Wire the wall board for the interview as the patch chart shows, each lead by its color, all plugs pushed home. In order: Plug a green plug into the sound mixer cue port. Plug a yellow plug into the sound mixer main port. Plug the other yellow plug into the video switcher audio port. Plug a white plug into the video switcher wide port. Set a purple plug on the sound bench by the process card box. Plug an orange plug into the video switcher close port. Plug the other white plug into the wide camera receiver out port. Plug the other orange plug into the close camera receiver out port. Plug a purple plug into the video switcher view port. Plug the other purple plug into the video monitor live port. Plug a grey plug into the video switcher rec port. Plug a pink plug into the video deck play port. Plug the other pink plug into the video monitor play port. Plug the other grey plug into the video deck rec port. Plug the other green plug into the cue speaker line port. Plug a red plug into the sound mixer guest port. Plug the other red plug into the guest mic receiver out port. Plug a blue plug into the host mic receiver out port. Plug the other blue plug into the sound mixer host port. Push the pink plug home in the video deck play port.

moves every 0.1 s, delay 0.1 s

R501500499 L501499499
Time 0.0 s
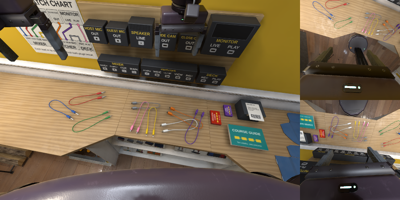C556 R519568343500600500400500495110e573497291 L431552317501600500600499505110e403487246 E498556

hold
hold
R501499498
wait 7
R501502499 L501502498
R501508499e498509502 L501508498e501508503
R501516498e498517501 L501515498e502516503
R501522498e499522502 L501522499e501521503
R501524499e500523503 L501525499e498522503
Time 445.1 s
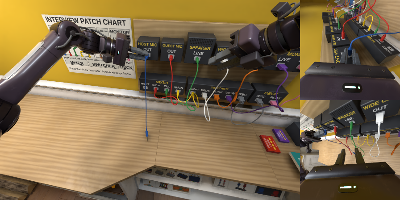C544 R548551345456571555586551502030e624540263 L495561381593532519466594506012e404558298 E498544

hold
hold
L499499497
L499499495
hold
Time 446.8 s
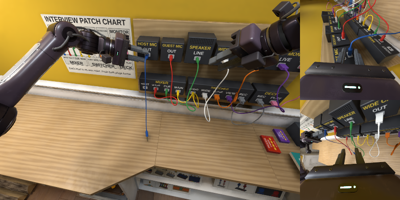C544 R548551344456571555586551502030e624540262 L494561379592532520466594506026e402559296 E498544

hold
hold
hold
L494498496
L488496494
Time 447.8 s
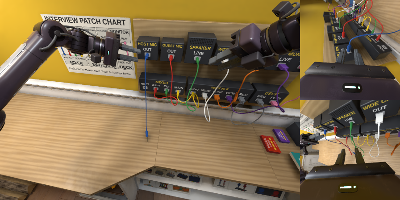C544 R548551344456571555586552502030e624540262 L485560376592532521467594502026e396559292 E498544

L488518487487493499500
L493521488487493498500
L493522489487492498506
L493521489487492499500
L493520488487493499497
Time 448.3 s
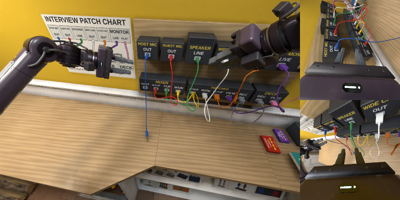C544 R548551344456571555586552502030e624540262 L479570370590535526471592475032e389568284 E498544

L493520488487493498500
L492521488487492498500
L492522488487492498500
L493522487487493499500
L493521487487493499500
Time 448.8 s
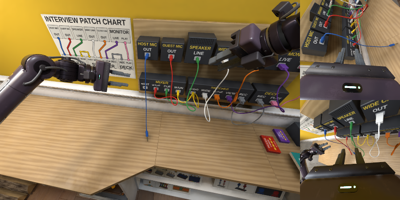C544 R548551344456571555586551502030e624540262 L475582364587539529480583449029e384574276 E498544

L493520488487492499500
L493520488487492498504
L492520487487493498500
L493521487487493498500
L494521488487492499503
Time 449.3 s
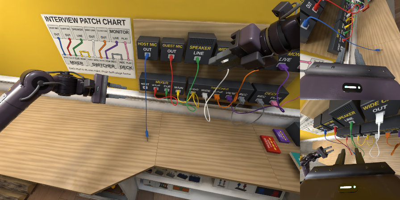C544 R548551344456571555586551502030e624540262 L471594358584544531491568427029e381578269 E498544

L496520489487492499500
L497519490487493499500
L500517492487493498500
L503515494487493498500
L505514495487492499500
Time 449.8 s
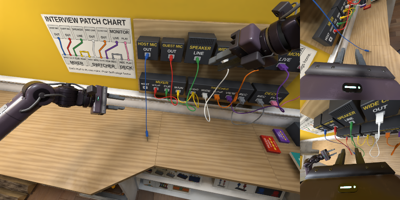C544 R548551344456571555586551502030e624540263 L469605353581550531505547412032e379580264 E498544

L505515496487492499500
L505515496487493499500
L505514496487493499504
L505514496487492499500
L505514496487492498500
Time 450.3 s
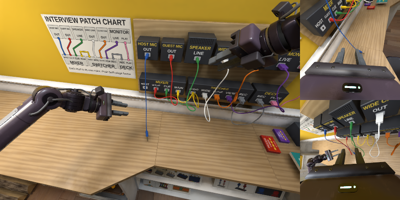C544 R548551344456571555586551502030e624540263 L472613351578556530519524405032e382584266 E498544

L505513496488492498500
L505512495488493499505
L505513495487493499500
L505513496487492498497
L505514495487492498500
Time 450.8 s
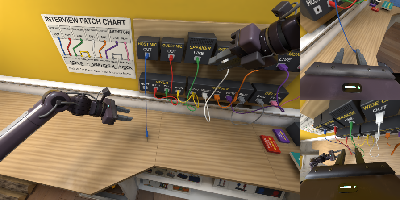C544 R548551344456571555586551502030e624540263 L475621350575560527534499406037e384587267 E498544

L505515495487493499500
L505515495487493499507
L505514495487492499500
L505513495487492499500
L506512495487492498500
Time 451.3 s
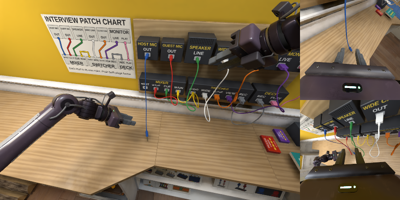C544 R548551344456571555586551502030e624540262 L478630347573564522547475416034e388591269 E498544

L505513495487492498500
L505513495487493499504
L506514495487493499500
L507517496488493498497
L512525497490494499500
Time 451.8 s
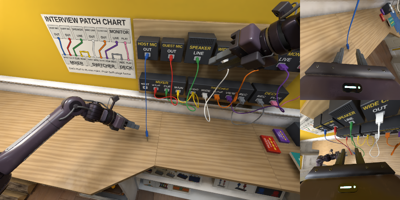C544 R548551344456571555586551502030e624540262 L481637345573567516557454432038e392595271 E498544

L516530499493496499500e515510507
L515527501497498500507
L510518502499499500500
L505508500
hold
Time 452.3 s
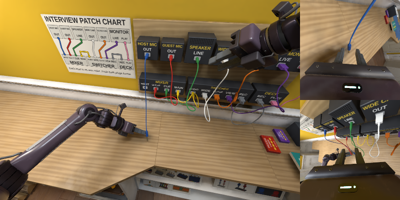C544 R548551344456571555586552502030e624540262 L488651346573567513561445442035e398599273 E498544

hold
hold
hold
hold
L501500499500500500503
L503502499
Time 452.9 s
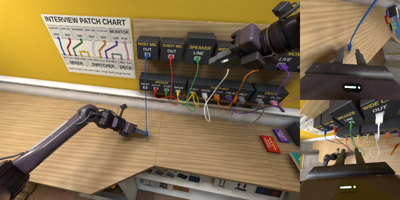C544 R548551344456571555586552502030e624540262 L489651346573567513561445442035e399600274 E498544

L504503500
L504503500500500500497
L503503500
L503503500
L504503500
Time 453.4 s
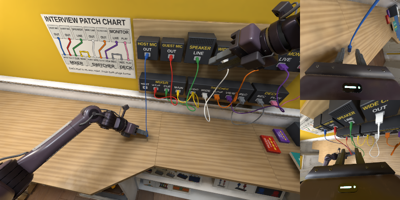C544 R548551344456571555586552502030e624540262 L491653346573567513561445442032e400600274 E498544

L504503500
L503503500
L503503500
L503503500
L503502500500500500503
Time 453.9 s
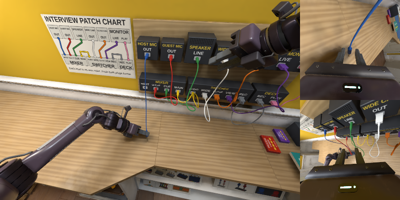C544 R548551344456571555586551502030e624540262 L493655347573567513561445442032e402601275 E498544

L503502500
L502502500
L502502500
L502501500500500500495
hold
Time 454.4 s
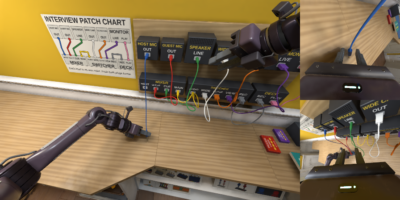C544 R548551344456571555586552502030e624540262 L495657347573568512561445442035e404602276 E498544

hold
L499499499500500500505
hold
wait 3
L500499498500500500470
hold
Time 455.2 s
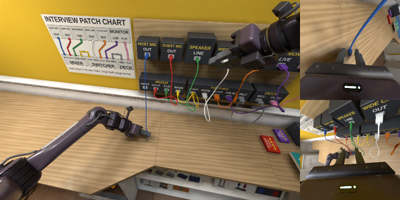C544 R548551344456571555586552502030e624540262 L495657347573568512561445443030e404602276 E498544

L499500499
hold
hold
hold
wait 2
L500496499503501500500
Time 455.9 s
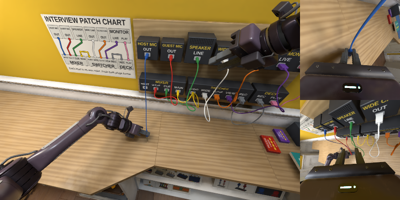C544 R548551344456571555586552502030e624540262 L495657347573568512561445443012e404602276 E498544

L500494500506503500500
L499492502510504501500
L498491504513505502500
L497492504514506502500
L497494505514506501500
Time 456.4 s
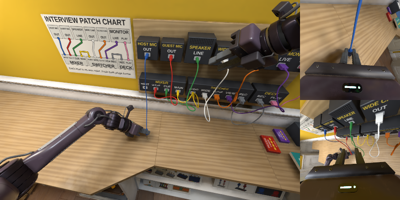C544 R548551344456571555586552502030e624540262 L495654349572567517558455432012e402601275 E498544

L497495505514505501500
L498494505515505502500
L497493505515505502500
L497493505514506502500
L497494505514506502500
